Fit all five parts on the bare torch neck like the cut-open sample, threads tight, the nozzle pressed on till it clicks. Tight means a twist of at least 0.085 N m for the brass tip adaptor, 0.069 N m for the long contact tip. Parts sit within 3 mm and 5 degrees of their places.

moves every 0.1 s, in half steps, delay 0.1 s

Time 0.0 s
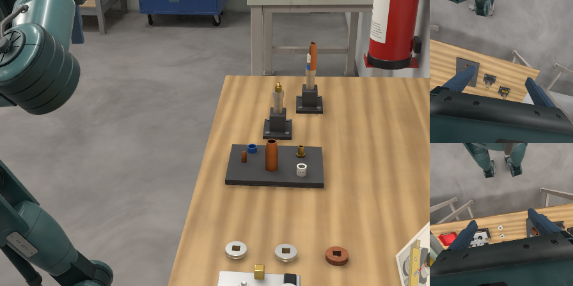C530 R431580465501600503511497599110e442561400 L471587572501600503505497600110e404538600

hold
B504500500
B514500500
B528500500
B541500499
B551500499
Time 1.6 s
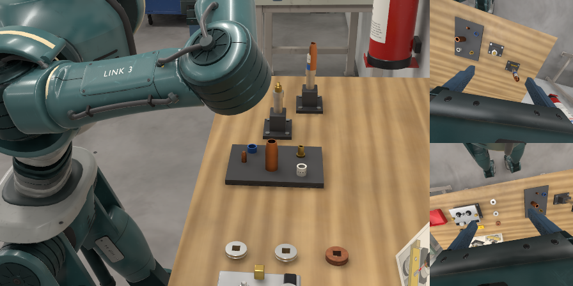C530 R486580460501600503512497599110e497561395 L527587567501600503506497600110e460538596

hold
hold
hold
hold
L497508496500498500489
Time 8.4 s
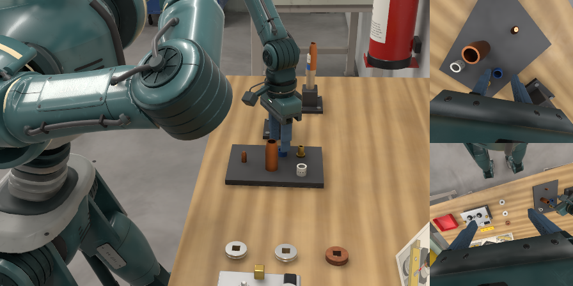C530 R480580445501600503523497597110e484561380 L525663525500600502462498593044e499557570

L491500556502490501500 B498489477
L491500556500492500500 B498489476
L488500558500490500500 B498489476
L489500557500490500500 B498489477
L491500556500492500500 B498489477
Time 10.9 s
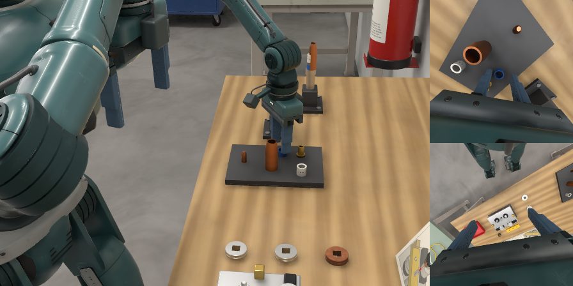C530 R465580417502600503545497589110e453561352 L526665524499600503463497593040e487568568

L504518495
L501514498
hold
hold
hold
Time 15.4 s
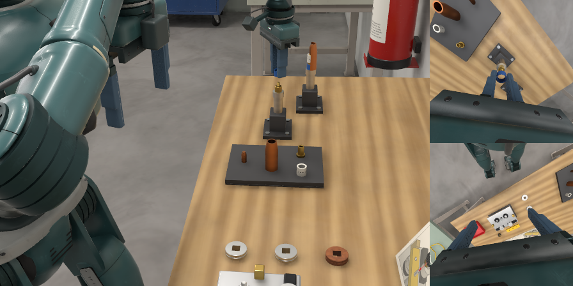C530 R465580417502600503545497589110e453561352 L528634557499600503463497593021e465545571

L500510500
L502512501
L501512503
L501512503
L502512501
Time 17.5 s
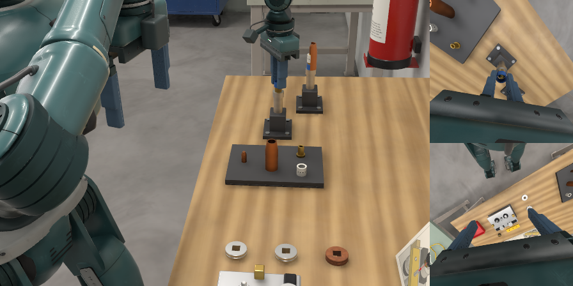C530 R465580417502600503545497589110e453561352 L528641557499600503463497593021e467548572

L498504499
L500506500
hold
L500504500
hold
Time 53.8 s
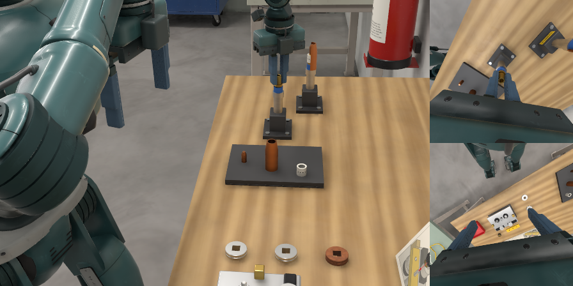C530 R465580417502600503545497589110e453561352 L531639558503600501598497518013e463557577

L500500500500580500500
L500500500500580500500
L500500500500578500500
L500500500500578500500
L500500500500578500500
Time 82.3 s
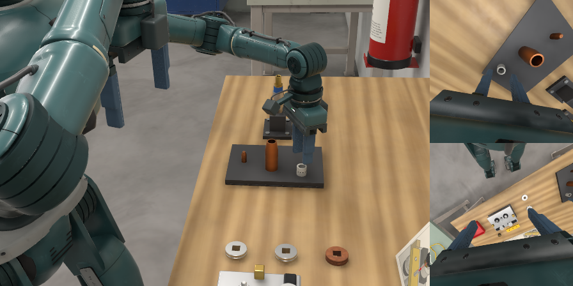C530 R465580417502600503545497589110e453561352 L535660503499600503466497594038e490610560

L499514497500494500500
hold
hold
hold
L502504501500500500497
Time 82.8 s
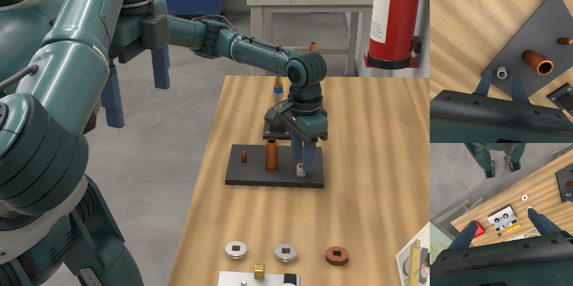C530 R465580417502600503545497589110e453561352 L535663503499600503462497593038e490611559

L502510501500500500495
L499516502
L499520502
L499518502
L498512499501502498500
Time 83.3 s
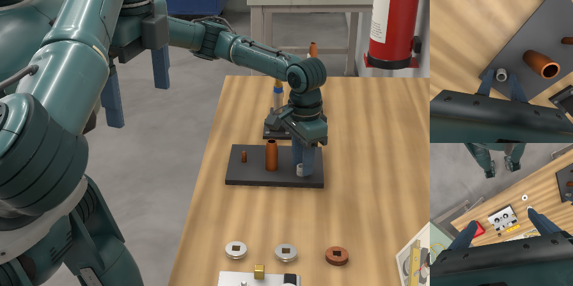C530 R465580417502600503545497589110e453561352 L535667503499600503462497593033e489612559

L498506499
hold
hold
L502500501500500500494
hold
hold
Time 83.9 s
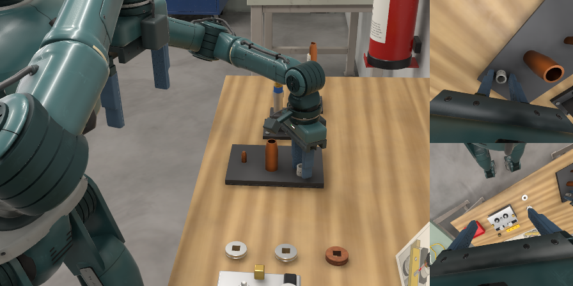C530 R465580417502600503545497589110e453561352 L535668503500600504463497593027e489613559

hold
L500500500500500500494
hold
L500500500500500500494
hold
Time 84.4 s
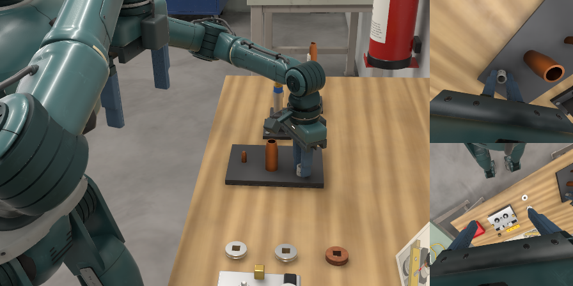C530 R465580417502600503545497589110e453561352 L535668503500600503463497593020e489613559

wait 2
L500494500500500500494
L500486500
L500474500
L500462500
L502452501
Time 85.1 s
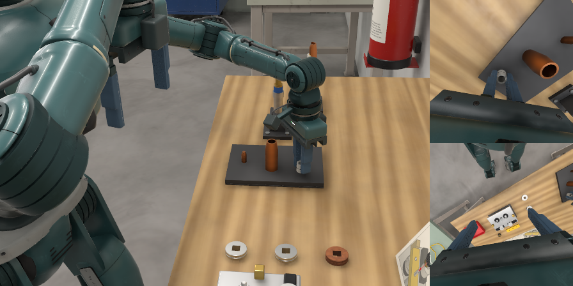C530 R465580417502600503545497589110e453561352 L535663503500600503463497593020e489611560

L501444503
L501438512
L501434527
L499436544
L499438559
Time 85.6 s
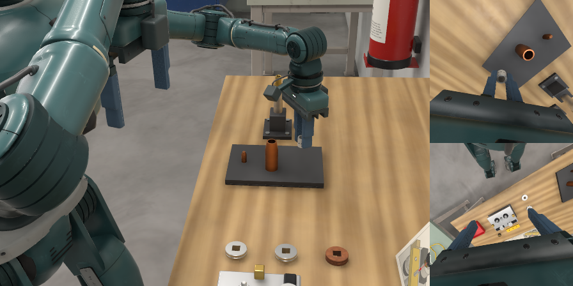C530 R465580417502600503545497589110e453561352 L535647507500600503463497593020e489602564

L499444568
L496448573
L493454576
L492458578e448354526
L494464579
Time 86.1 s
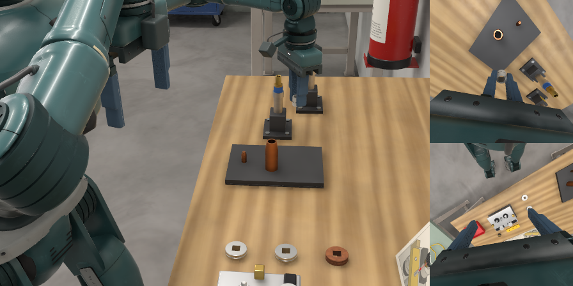C530 R465580417502600503545497589110e453561352 L534633526500600504463497593020e478572574

L492472582
L487484580
L483494574
L483500565
L485504559
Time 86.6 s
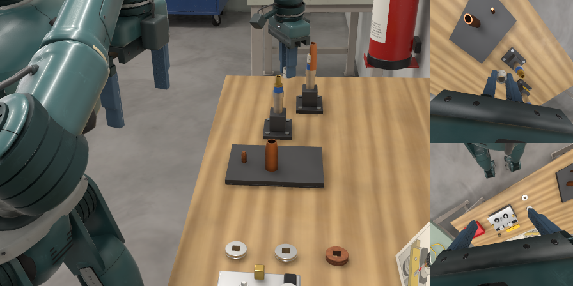C530 R465580417502600503545497589110e453561352 L530628547500600503463497593020e465553575

L488508549
L491510538
L495512520
L498514508
L501512503
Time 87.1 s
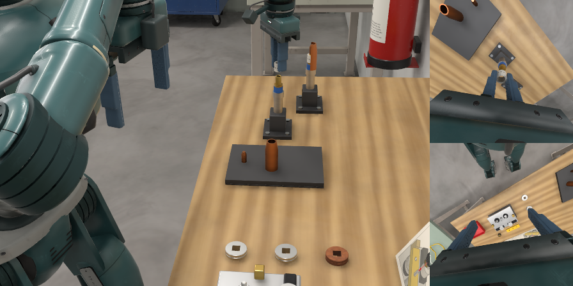C530 R465580417502600503545497589110e453561352 L528630557500600503463497593020e462551575

L502506501
L500504500
L500504500
hold
hold
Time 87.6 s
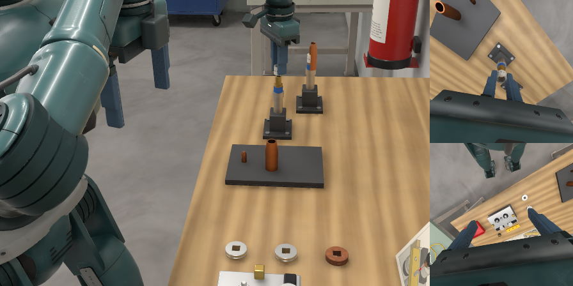C530 R465580417502600503545497589110e453561352 L528632557500600503463497593020e462552575

hold
L500502500
L500504500
L500504500
L500504500
L500504500
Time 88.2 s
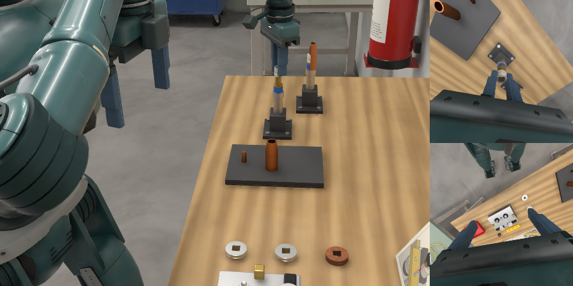C530 R465580417502600503545497589110e453561352 L528633557500600503463497593020e462552575

L500504500
L500504500
L500504500
L500504500
L500504500
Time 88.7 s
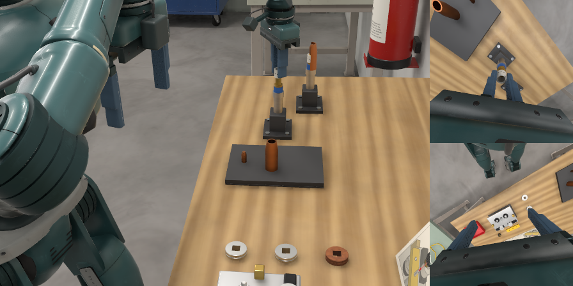C530 R465580417502600503545497589110e453561352 L528634557500600504463497593020e463553575

L500506500
L500506500
L500506500
L500506500
L500506500
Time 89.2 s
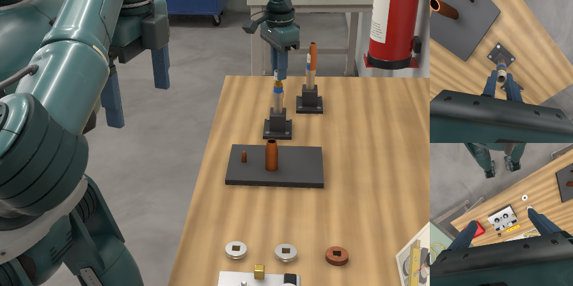C530 R465580417502600503545497589110e453561352 L528636557500600503463497593020e463553575

L500506500
L500506500
L500506500
L500506500
L500506500
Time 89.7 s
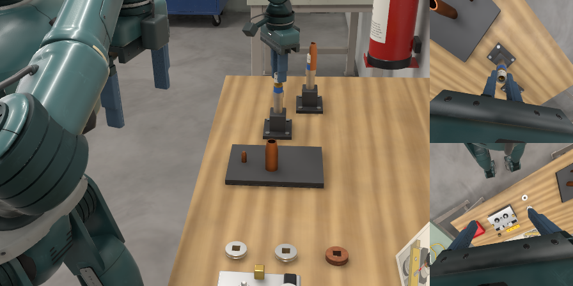C530 R465580417502600503545497589110e453561352 L528637557500600504463497593020e464554575

L500506500
L500506500
L500504500
L500502500
L500502500
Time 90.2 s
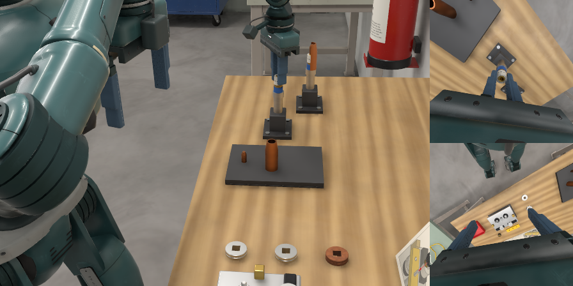C530 R465580417502600503545497589110e453561352 L528639557500600503463497593020e464554575

L500504500
hold
L502504501
L500506500
L500500500
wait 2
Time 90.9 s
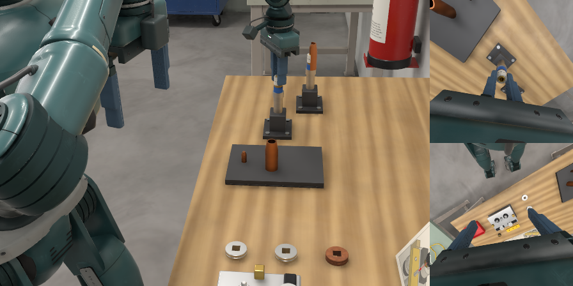C530 R465580417502600503545497589110e453561352 L528639557500600504463497593020e464554575

hold
hold
hold
L502500501500500500514
L502500501500500500512
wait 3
L498494499
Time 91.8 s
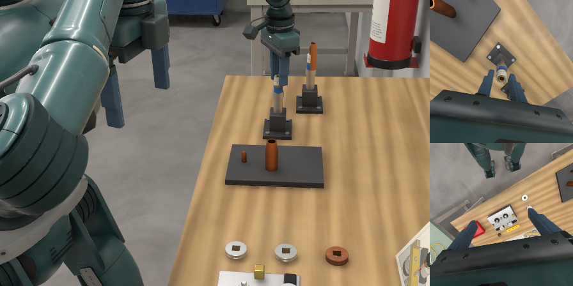C530 R465580417502600503545497589110e453561352 L528639557500600504463497593032e464554575

L498486499
L500476500
L500474500
L499474497
L499478497
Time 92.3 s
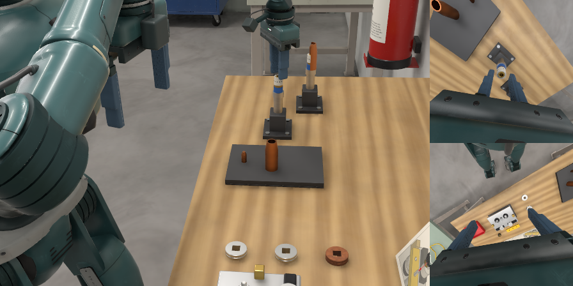C530 R465580417502600503545497589110e453561352 L528633557500600503463497593032e462552575

hold
hold
L501500498
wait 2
L496500494
L492498485
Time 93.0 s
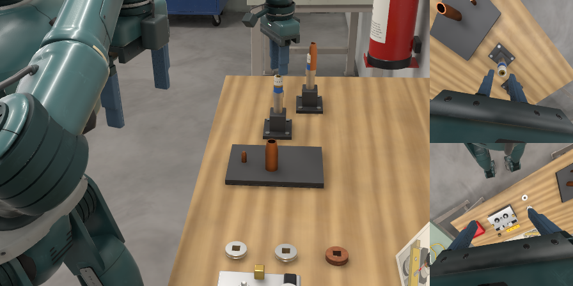C530 R465580417502600503545497589110e453561352 L528632557500600504463497593032e462552575

L485494475
L481494465
L474496452
L467500444
L461506437
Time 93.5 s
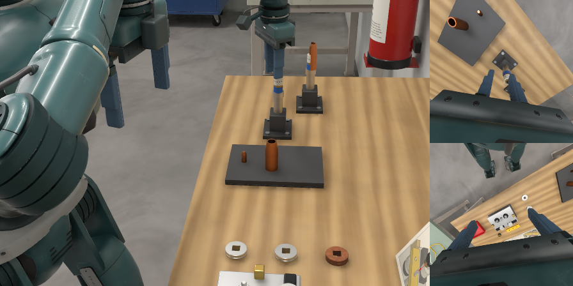C530 R465580417502600503545497589110e453561352 L522631547500600504463497593032e460549574

L457514431
L455522430
L457530431
L462538436
L465546439
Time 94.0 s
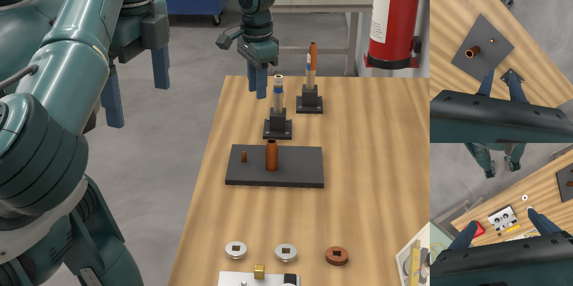C530 R465580417502600503545497589110e453561352 L512635531500600504463496593032e463550574

L468554450
L474562461
L485564475
L493562486
L498554495
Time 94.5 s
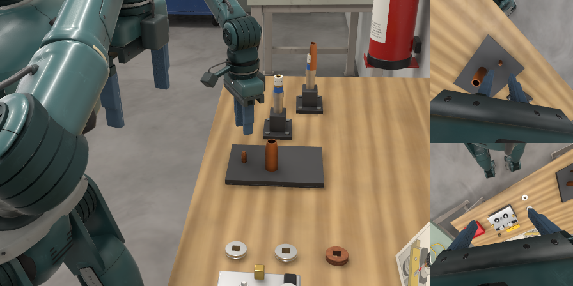C530 R465580417502600503545497589110e453561352 L505652518500600504463497593032e475565575

L498544499
L500530500
L502516501
L502506501
L500502500
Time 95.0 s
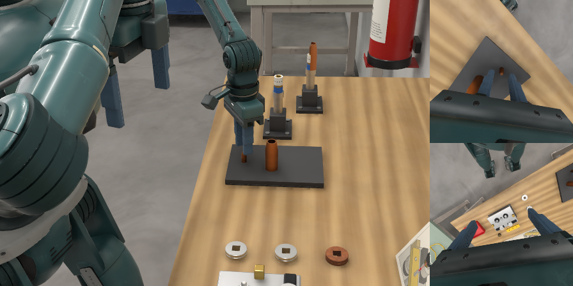C530 R465580417502600503545497589110e453561352 L505661518500600504463497593032e477570575

hold
hold
L500504500500500500497
L500508500500500500495
L500514500
L500520500
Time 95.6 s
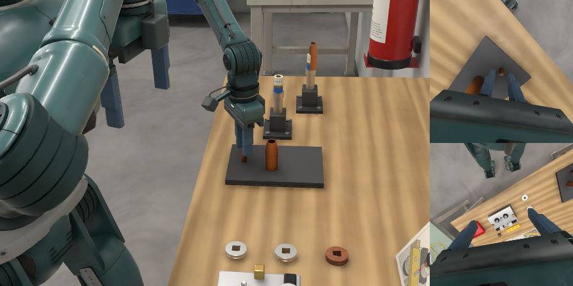C530 R465580417502600503545497589110e453561352 L505662518500600504463497593027e477572575

L500522500497500501500
L500520500
L500516500
L500512500500498500497
hold
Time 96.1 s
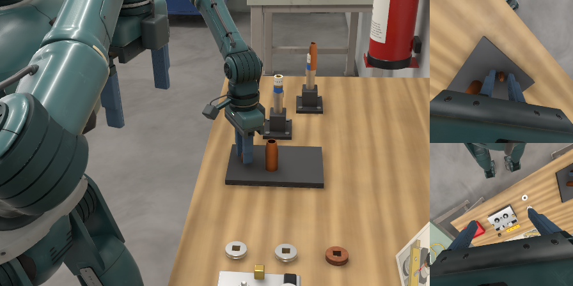C530 R465580417502600503545497589110e453561352 L505667518499600502463498593026e478575574

hold
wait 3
L500500500500502500492
hold
hold
L500500500500498500493
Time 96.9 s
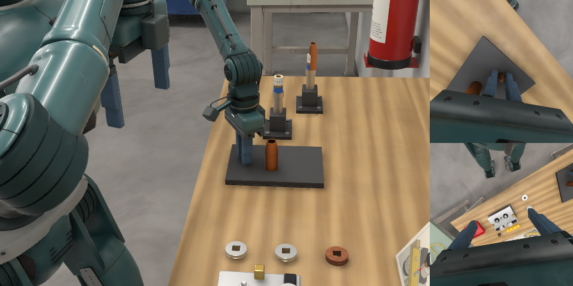C530 R465580417502600503545497589110e453561352 L505668518499600502463498593016e478575574

hold
L500500500500500500495
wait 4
L500498500
L500494500
L498488499
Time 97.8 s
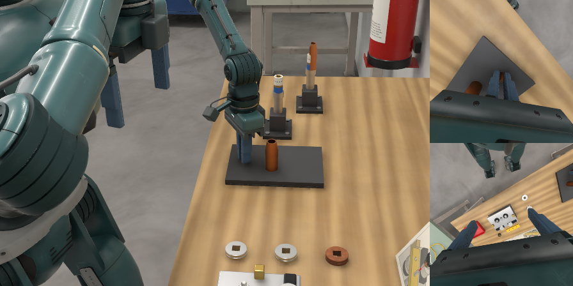C530 R465580417502600503545497589110e453561352 L505668518499600502462498593011e478575574

L498486499
L500484500
L500482500
L500480500
L500478500
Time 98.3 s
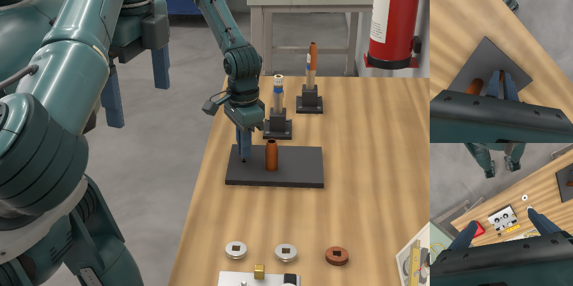C530 R465580417502600503545497589110e453561352 L504663517499600502462498593011e477571575

L500468500
L502454501
L503442504
L506432512
L514430527
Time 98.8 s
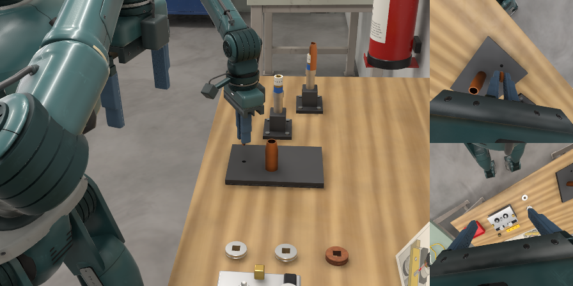C530 R465580417502600503545497589110e453561352 L505651518500600502462498593011e472560574

L522430542
L529434556502500501500
L534440565
L540444570
L541448572
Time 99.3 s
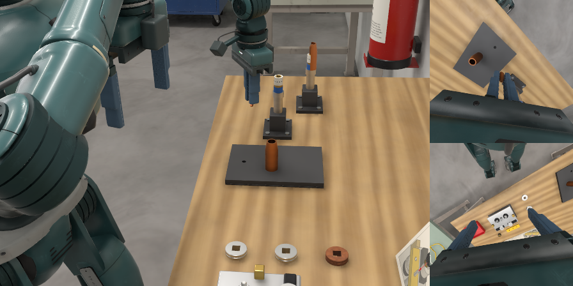C530 R465580417502600503545497589110e453561352 L512633532499600503463497593011e460547573

L542458571
L543468569
L542480566
L537494557
L532506548
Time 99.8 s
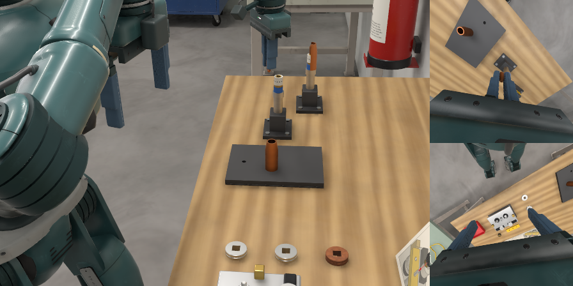C530 R465580417502600503545497589110e453561352 L523624551499600503463497593011e459547574

L526514539
L517516521
L506516507
L500512500
L498508499
